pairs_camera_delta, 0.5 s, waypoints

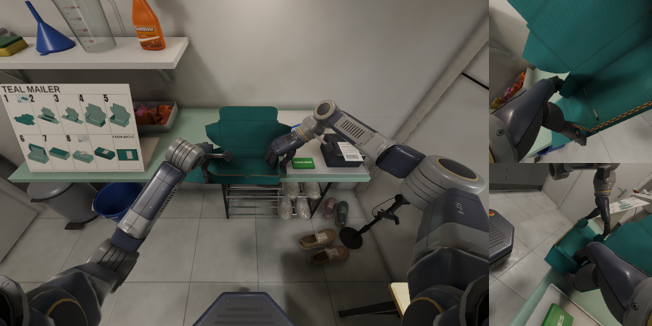R 121 11 693, -10 67 74, -98 6 -19, 3, tips 16 41 123, 20 61 124, 5 59 123, -12 56 120, -28 59 109. L -129 15 693, 0 60 80, 1 80 -60, 96, tips 15 10 121, 20 -116 114, 4 -113 118, -12 -120 113, -28 -117 92. Base. Head 0 49. Camera 561, 0 -66 -75

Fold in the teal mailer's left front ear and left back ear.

R: position x=+0 y=+0 z=+0 rotation rx=+0.0 ry=-0.1 rz=+0.0 grip=-3 thumb thumb_x=-3 thumb_y=+25 thumb_z=-12 index index_x=+0 index_y=-19 index_z=-8 middle middle_x=+0 middle_y=-8 middle_z=-4 ring ring_x=+0 ring_y=-3 ring_z=-1 little little_x=+0 little_y=+1 little_z=+0 | L: position x=+6 y=+2 z=+3 rotation rx=-0.2 ry=+0.0 rz=+0.1 grip=-19 thumb thumb_x=+1 thumb_y=-20 thumb_z=+4 index index_x=+1 index_y=+20 index_z=+9 middle middle_x=+0 middle_y=+12 middle_z=+6 ring ring_x=+0 ring_y=+9 ring_z=+6 little little_x=+0 little_y=+9 little_z=+7 | base forward=+0 left=+0 turn_left=+0.0
